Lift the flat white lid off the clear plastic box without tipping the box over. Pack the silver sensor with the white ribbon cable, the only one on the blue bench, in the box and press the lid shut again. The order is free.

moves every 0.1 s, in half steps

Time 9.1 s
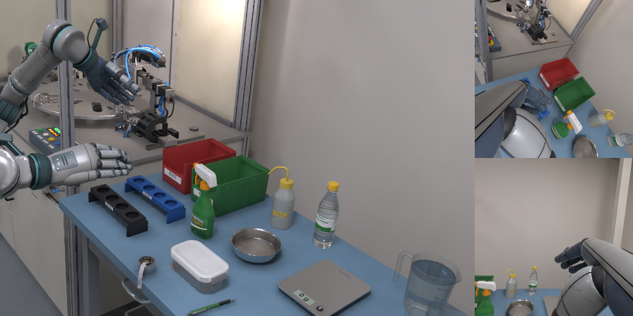C524 R443616488528563572583446515093t515490622i521603619m504605623r487605619l472601598e392630369 L444600571585552496523456413093t515510622i521397619m504395623r487394619l472398598e355623582

hold
Lt500502500i500498499m500499500
Lt500509498i500490495m500494497r500497499l500499500
Lt498518493i500480488m500485491r500494497l499494496
Lt500522487i500475482m500479485r500481488l499489492
Lt502519486i500484486m500480485r500475482l498483485
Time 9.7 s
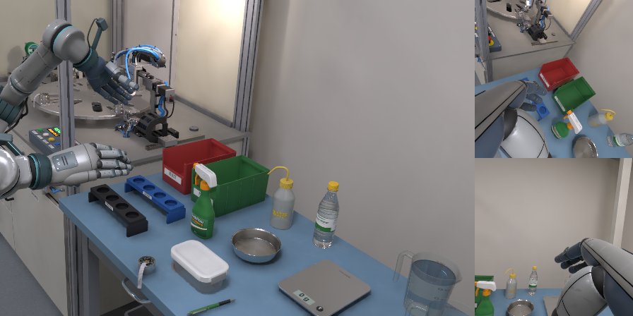C524 R443616488528563572583446515093t515490622i521603619m504605623r487605619l472601598e392630369 L444600571585552496523456413093t514529614i521374606m504378612r487382613l471391593e355623582

Lt500511489m500489490r500483487l498485484
Lt500505494i500497496m500493493r500493493
Lt499501497r500497495
Li500499498l499497495
Rt507504501i500503499m500501500 Lr500498497
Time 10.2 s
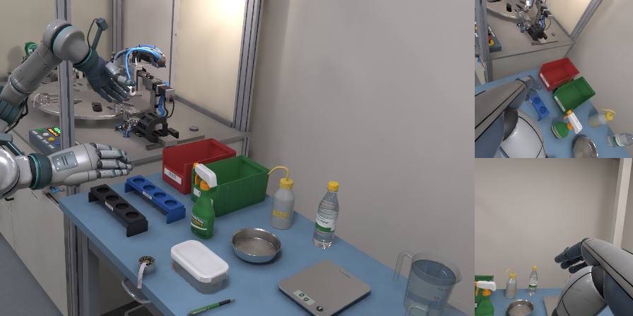C524 R443616488528563572583446515093t515490622i521603619m504605623r487605619l472601598e392630369 L444600571585552496523456413093t515537605i521369599m504368603r487368599l468377578e355623582

Rt534523501i501509496m500510498r500504498
Rt556553489i503523487m500519494r498514493l497504497
Rt552579469i505530479m500535482r497523486l494509493
Rt517588454i504527478m501531481r496529478l491515487
Rt487568459r497521483l491515485
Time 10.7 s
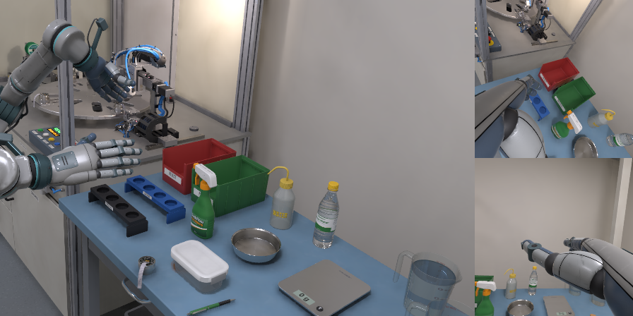C524 R443616488528563572583446515045t577579589i526636597m504641606r484632602l465613590e392630369 L444600571585552496523456413093t515537605i521370599m504368603r487368599l468376576e355623582

Rt478539476i501506493m500510491
Rt487514492m500507493r499506493
Rt493504499i501501498r499503496l499502497 Lt500499500i500501501m500501501r500501501l500501502
R502506502504502504500t496501501i500501499 L504508498502502502500t501491508i500512511m500512511r500512511l503509512
R506514503513502511500t499500500 L509518493506506503500t501489510
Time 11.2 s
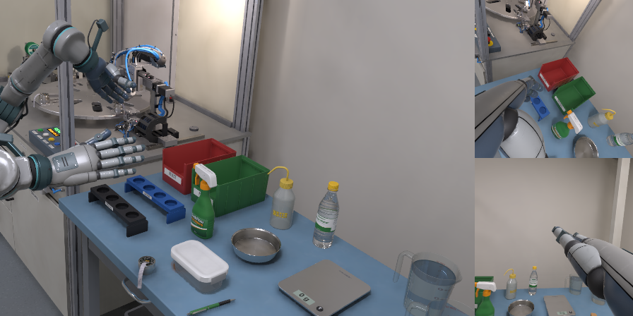C524 R444617488527562573584448513027t556604574i527640592m504650597r482641593l460621580e392630369 L444601571585553496523457413093t515533609i521375605m504373608r487373605l470380583e355623582

R513524507520504518500t499500500m500501499 L515530489511510507500t500488509i500512510m500513510r500511510l503510511
R517530508524506524500t499500500m500499500 L519538486513512509500m500506504l501505505
R517534508527506526500i500500499m500499500 L519542484515514509500i500505504m500505504r500505504l501504504
R515534509529506525500 L519542484515514509500
R513534511529508525500i500499500 L519542484515514509500
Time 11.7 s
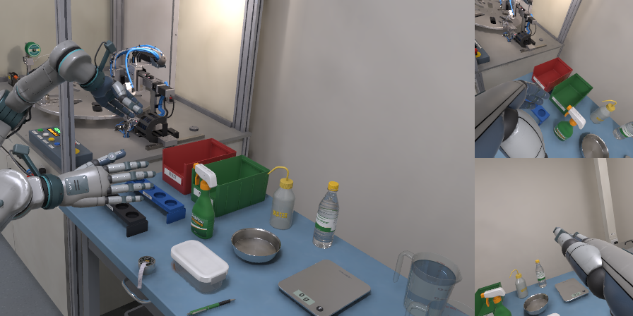C524 R447625491519548586594467497026t555604574i527640591m504649597r482641593l460621580e395635369 L449612567580560494515471406093t515522616i521386613m504384617r487384613l472389591e356627584

R515534511529508527500i500500501 L519542484515514511500t500498499
R515534511529506527500m500500501 L519544484515514511500t500499500i500502500m500502500
R515534509529506525500 L519542484513514509500t500498501i500501500m500501500
R515534509529506525500m500501500 L521542484513514509500
R515534511527506526500i500500499 L521542484515514509500i500499500
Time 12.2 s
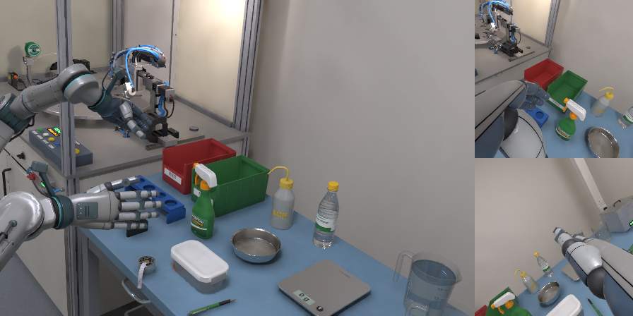C524 R451634494516527595599494486026t555604574i526640592m504650597r482641593l460621580e400642370 L454624562573568492504485401093t515520617i521387613m504385617r487384614l472389591e358629585

R513534511527508526500 L519544484515514511500
R513534511529508527500 L519544484515514511500
R513534513529506525500 L518542482515514509500
R515534511529506525500i500499500e521536512 L518540482515514509500
R515534511529508525500e521538512 L519540484513514509500
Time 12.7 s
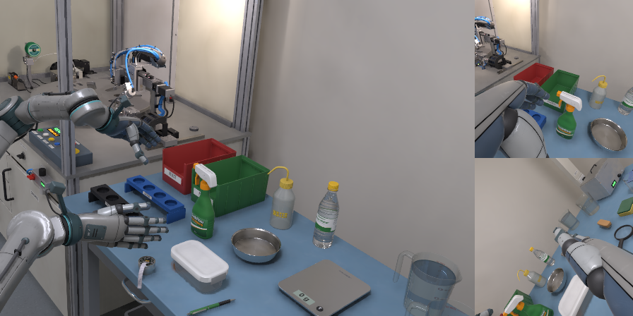C524 R455642497518505598596522481026t555604574i526640592m504650597r482641593l460621580e405650372 L459636558565576494491499400093t515520617i521386613m504385617r487384614l472389591e361631586

R513534511529508527500e519536512 L521542484513514509500
R511534513527506526500e517536512 L521544484515514509500
R513534511527506526500i500500501e518542516 L519542484515514509500
R513534511529506525500e515540515 L518542482515514509500
R513534513529508525500e516536517 L520542482515514509500
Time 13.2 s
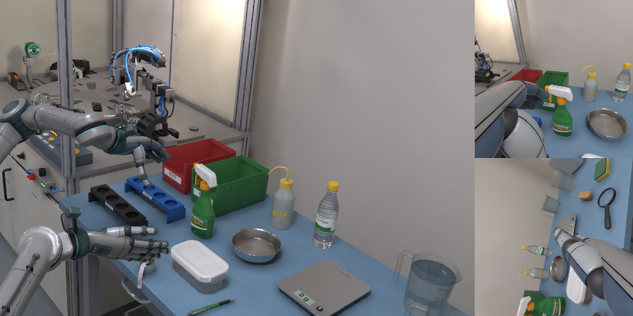C524 R459651500525485596586549485026t555604574i526640593m504650597r482641593l460621580e410660376 L464648553558581497478512403093t515520617i521386613m504385617r487384614l472389591e365632585

R513534513529508525500i500500499e514540519 L520544482515514511500e510500499
R513534513529506527500i500500499e512544519 L519544484515514511500e520506496
R511534513529506525500 L519542484513514509500
R511534513529506525500 L520542482513514509500
R511534513529506527500i500500501 L518544482515514509500
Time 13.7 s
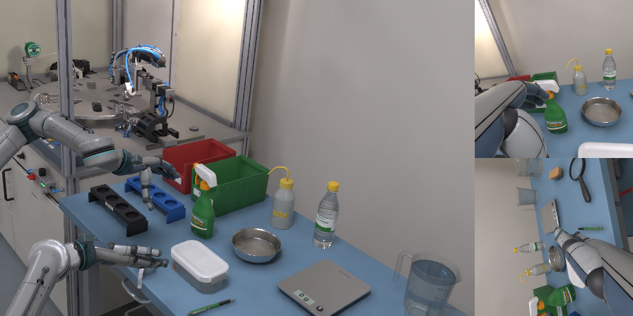C524 R463660503537468587570572497026t555604574i526640592m504650597r482641593l460621580e414672381 L469660549550587501464522409093t515520617i521386613m504385617r487384614l472389591e370633584

R513532513527508526500 L518542482515514509500
R511532513527508526500i501500500 L518542482515514509500
R511534513529506527500 L521544484515514509500
R511532513529506525500i500500499 L519542484513514509500
R511530515529508525500 L518542482513514509500
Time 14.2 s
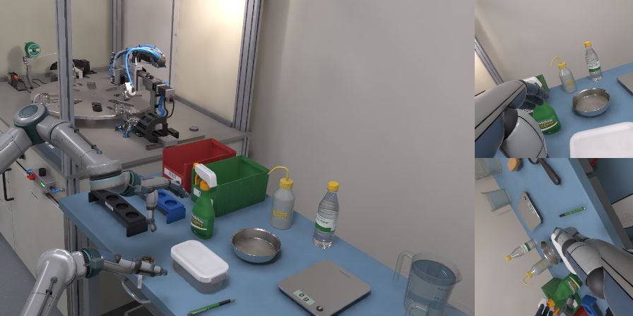C524 R467668506552457574550585514026t555604574i527640592m504650597r482641593l460621580e415683387 L474672544543590507450530419093t515520617i521386613m504385617r487384614l472389591e376633581

R512530517527508526500 L518542482515514509500
R512532519524506524500i500500501 L519544484515514509500
R519540530520504518500 L520544482515514509500
R527550546 L520544482515514509500e529510485
R527552552 L517538484513512509500
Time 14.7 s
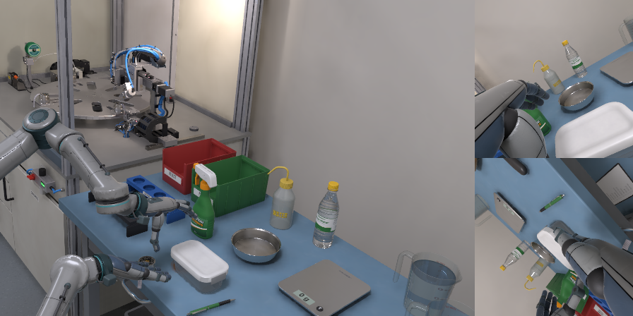C524 R472679515562454564538589527026t555604574i527640593m504650597r482641593l460621580e415694397 L479684540536592515437536431093t515520617i521386613m504385617r487384614l472389591e384634576

R523544546i500500499 L515532489511510507500
R515528531e499518532 L509520491506508503500
R505512514
L498502500500500500500
Ri500500501
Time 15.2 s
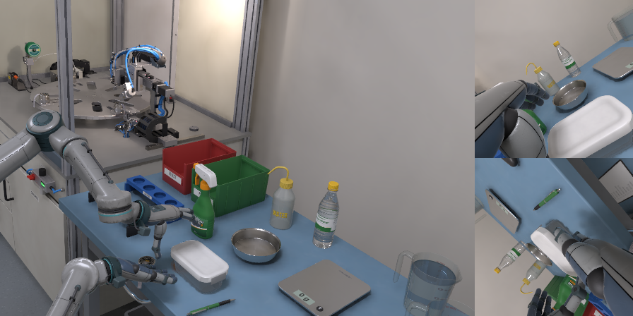C524 R475684520562454564538589527026t555604574i527640592m504650597r482641593l460621580e415698404 L481688539534592518433537435093t515520617i521386613m504385617r487384614l472389591e387635575

L500500500
R502502502 L520510504495500509500
R507506507 L549524511490502525500
R511510513i500500499 L568536518487502533500
R515514515 L572540519485502536500
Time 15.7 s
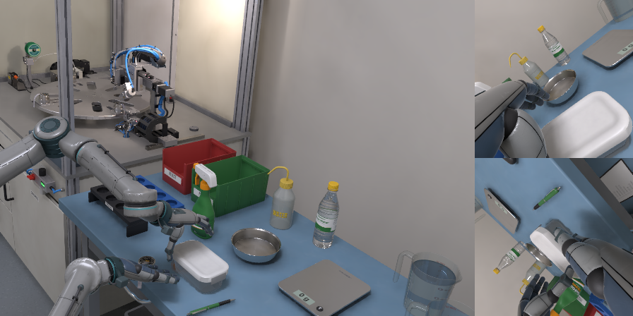C524 R477686522562454564538589527026t555604574i527640593m504650597r482641593l460621580e415698406 L491694541516598510427519434093t515520617i521386613m504385617r487384614l472389591e392637571

R513514515 L553540513489502527500
R513514515 L529538505493500513500
R511512515 L510536503498500504500
R511510515i500500501 L502536502i500502501m500501501r500502501l500501501
R511510513 L500528502t500488505i500513507m500512506r500514506l500510508
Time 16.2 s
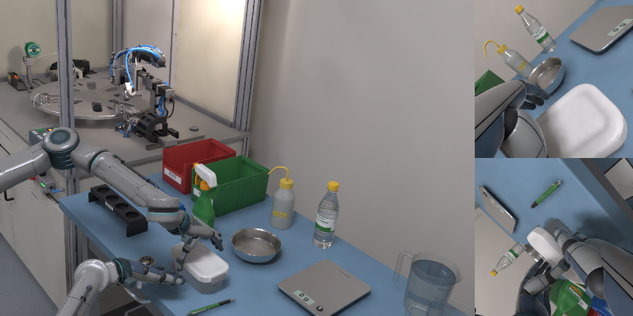C524 R481689526562454564538589527026t555604574i527640592m504650597r482641593l460621580e415699411 L497704542506600506426508434093t515520617i521387614m504386618r487385614l472390592e399643566

R511508511 L500514500
R509504507 Li500513505m500512504r500512504l500510507
R506502503 L500502500t501497501i500510503m500510501r500510501l500510505
R504500504i500500499 Lt501509496i500499500m500512500r500513500l500509504
Lt500504497i500497499m500499500r500501500l500502501
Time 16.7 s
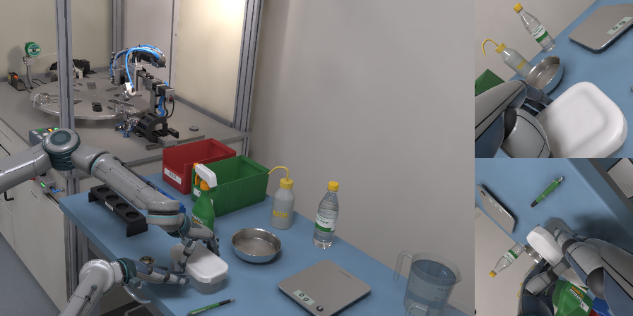C524 R482690528562454564538589527026t555604574i527640593m504650597r482641593l460621580e415700413 L497705542506600506426509434093t516516619i521399620m504405623r487405619l472406602e400643566

Lt500488502i500501501m500499501r500496499
Rm500498502 Lt500473505i499512503m500504501r500498500l500498499
Rm500499500 Lt501467504i499517504m500509501r500505501
Rm500500499 L500500500i499517504m500510500r500509502
Ri500500501m500501499 Lt501469502i500519504m500511500l500502501
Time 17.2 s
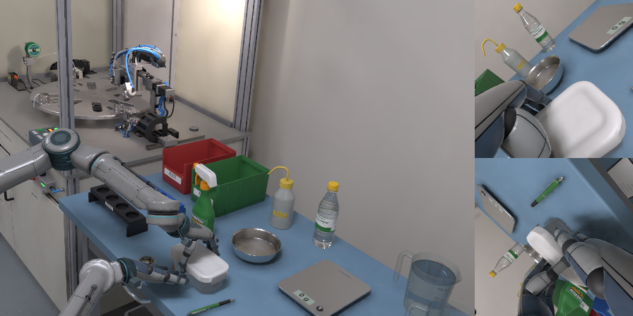C524 R482690528562454564538589527026t555604574i527640592m504649597r482641593l460621580e416699413 L497705542506600506426509434093t515510621i521399620m504403624r487402619l472404601e400643566

Li500518503r501507501
Li500517503r501505501
hold
hold
R507502505i500500499 Lt499468501
R513504513
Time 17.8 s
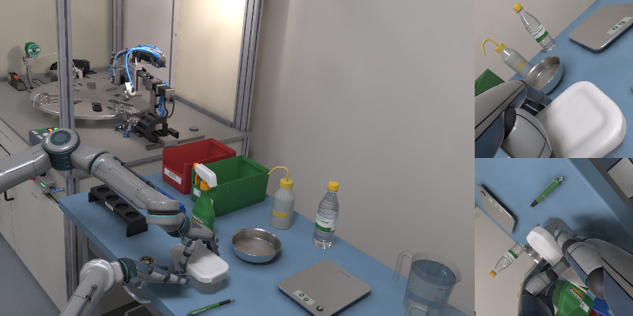C524 R483690528562454564538589527026t555604574i527640593m504650597r482641593l460621580e416699414 L497705542506600506426509434093t516510621i521400620m504404624r487403620l472406602e400643566

R516506517m500501499
R517506514
R515506511m499500500 L498498496t499470502m501511500
Rm499499501 L497494494
Ri500500501m499499501 L497490494t498472501i500520504m501513500r500507501e498504504
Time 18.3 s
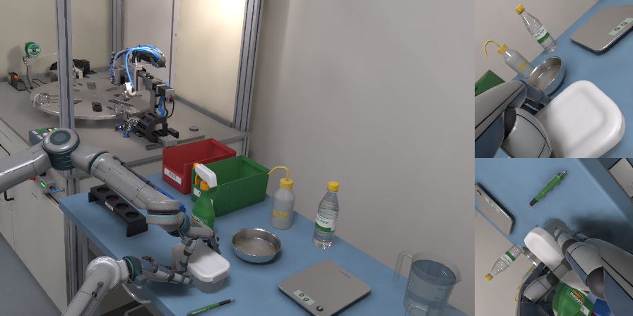C524 R485691531562457565536590525027t555604574i527640592m504651596r482641593l460621580e417698416 L497704543507600507426510434093t515509622i521398620m504402623r488401619l472406602e399643566

R506500503m500499501 L497488494e496502504
R504500504 L497486494
R502500500 L498488496
R487496487i500500499m500498502 L500492498
R473492474m500498503
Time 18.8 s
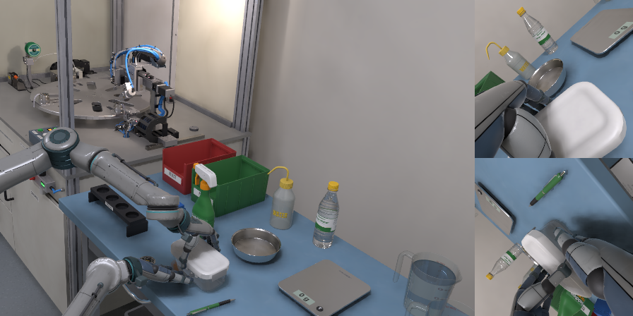C524 R485691530562456565537589526026t555604574i527640593m504650596r482641593l460621580e416699415 L497702542506600506426509434093t515510622i522400620m504403623r487402619l472406602e399643566

R478494480 L500496500
Rm501500500 Li499517503m500510500r500507501
Rm500500499
Ri500500501
R500498498 L500496500498500500500
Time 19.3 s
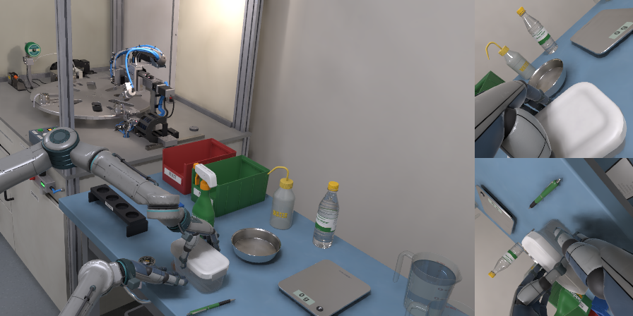C524 R482691528562455564538589526026t555604574i527640592m504649597r482641593l460621580e415700413 L497701542506600506426509434093t515510622i521400620m504403623r487403619l472406602e399643566

R491488489 L496474504492502499500
R484480481 L491456515488504499500
R477472474i500500499 L472464543490504501500
R475468470i500501499 L454482567
R483470466496498500500i500500499 L444494584
